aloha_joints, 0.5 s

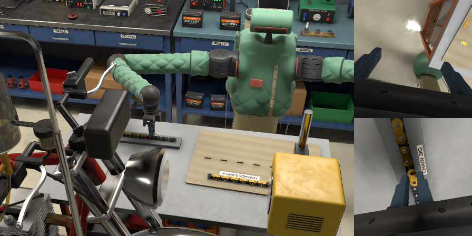R joints 91 85 -77 119 -83 102 -51, 582 -528 55, 0 0 -100, -100 6 0, 15. L joints 117 65 -85 106 110 -115 45, 647 425 279, 0 0 -100, 0 -100 0, 110. Torso joints 479. Base. Camera 2142 -201 1342, -79 -11 -60, -12 99 -1
[2.040, 1.142, -1.477, 1.843, 1.921, -2.005, 0.789, 1.00, 1.581, 1.480, -1.336, 2.081, -1.455, 1.779, -0.895, 0.14, 0.479, 0.000, 0.000, 0.000]

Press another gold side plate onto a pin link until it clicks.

[2.040, 1.142, -1.476, 1.843, 1.921, -2.005, 0.789, 1.00, 1.582, 1.478, -1.335, 2.083, -1.454, 1.780, -0.891, 0.00, 0.479, 0.000, 0.000, 0.000]
